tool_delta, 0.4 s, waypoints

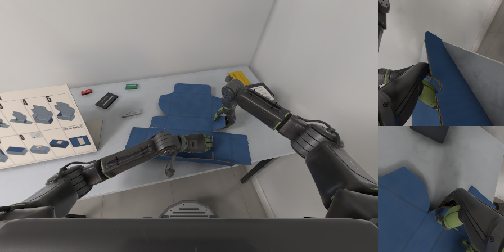R 143 587 444, -55 83 8, 83 56 -2, 6, tips 16 37 122, 20 58 125, 4 58 125, -12 58 121, -27 57 109. L 35 604 307, 6 86 50, -100 3 7, 96, tips 14 13 123, 20 -106 124, 5 -106 125, -13 -107 122, -28 -104 102. Base. Head 0 55. Camera 1418, 0 82 57, 100 0 0

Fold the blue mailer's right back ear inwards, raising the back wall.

R500500509500500500499t500500500i500500500m500499500r500500500l500499500 L505502508499501500500t503499501i503501500m500500500r500500500l500500500 B500500500
